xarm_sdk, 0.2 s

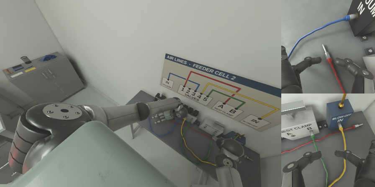R 581 -279 105, 50 -23 -83, -26 -96 10, 29, tips 0 -24 129, 23 103 129, 0 23 131, -23 102 129. L 582 157 38, 9 55 -83, 94 -31 -10, 30, tips 0 25 129, 23 -103 129, 0 -23 131, -23 -103 129. Base. Camera 119 46 807, 54 40 -74, 59 -81 0
right.set_servo_cartesian([580.7, -279.1, 105.4, 173.1, -32.9, -11.7])
right.set_gripper_position(199)
right.move_thumb(0.0, -24.5, 128.8)
right.move_index(23.0, 103.0, 128.7)
right.move_middle(0.0, 22.7, 130.8)
right.move_ring(-23.0, 102.4, 129.2)
left.set_servo_cartesian([581.8, 156.6, 38.4, -173.1, -32.9, 67.9])
left.set_gripper_position(202)
left.move_thumb(0.0, 24.7, 128.8)
left.move_index(23.0, -102.6, 129.1)
left.move_middle(0.0, -23.1, 130.6)
left.move_ring(-23.0, -102.9, 128.6)
base.move(0.0, 0.0, 0.0)

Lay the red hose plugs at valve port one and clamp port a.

right.set_servo_cartesian([580.8, -279.2, 105.3, 173.1, -32.9, -11.7])
right.set_gripper_position(201)
right.move_thumb(0.0, -24.0, 129.4)
right.move_index(23.0, 102.9, 128.8)
right.move_middle(0.0, 22.6, 130.7)
right.move_ring(-23.0, 102.5, 129.2)
left.set_servo_cartesian([581.0, 159.1, 32.2, -173.1, -32.9, 67.8])
left.set_gripper_position(205)
left.move_thumb(0.0, 24.1, 129.0)
left.move_index(23.0, -102.7, 129.1)
left.move_middle(0.0, -22.4, 130.5)
left.move_ring(-23.0, -103.0, 128.4)
base.move(0.1, 0.0, 0.0)
